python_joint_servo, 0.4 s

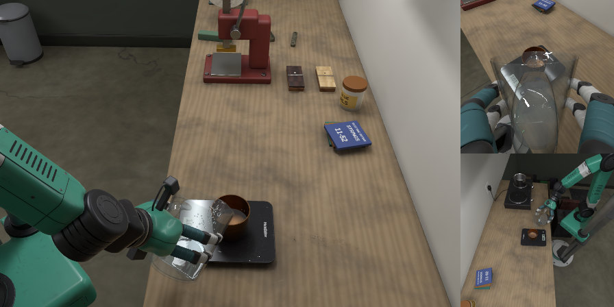R joints -41 4 137 72 35 -28, 251 349 161, -8 65 -75, 99 15 2, 104, tips 18 -62 148, 18 58 147, -18 55 147, -18 -59 147. Torso joints 768. Camera 636 90 799, -52 50 -69, 69 73 0
arm.servo_j([-0.720, 0.072, 2.400, 1.256, 0.608, -0.493])
arm.gripper.move(0.104)
arm.move_thumb(0.018, -0.062, 0.148)
arm.move_index(0.018, 0.058, 0.147)
arm.move_middle(-0.018, 0.055, 0.147)
arm.move_ring(-0.018, -0.059, 0.147)
torso.move(0.768)

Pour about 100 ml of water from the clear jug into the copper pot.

arm.servo_j([-0.655, 0.134, 2.426, 1.519, 0.691, -0.779])
arm.gripper.move(0.090)
arm.move_thumb(0.018, -0.031, 0.149)
arm.move_index(0.017, 0.009, 0.141)
arm.move_middle(-0.019, 0.009, 0.140)
arm.move_ring(-0.019, -0.010, 0.141)
